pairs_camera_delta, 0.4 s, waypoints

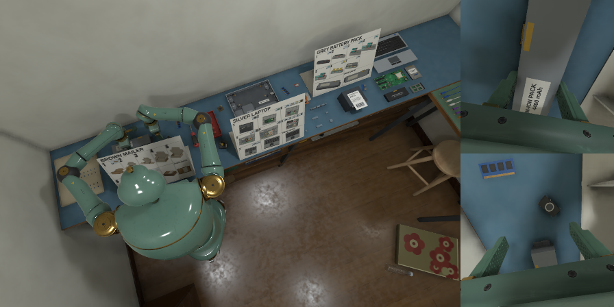R -415 -137 1361, 3 30 95, 34 89 -29, 95. L -599 -56 1417, 2 30 95, 32 90 -29, 59. Base. Camera 1354, -2 -30 -95

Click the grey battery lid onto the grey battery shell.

R: position x=+0 y=+0 z=+0 | L: position x=+0 y=-1 z=-4 grip=-10 | base forward=+0 left=+0 turn_left=+0.0
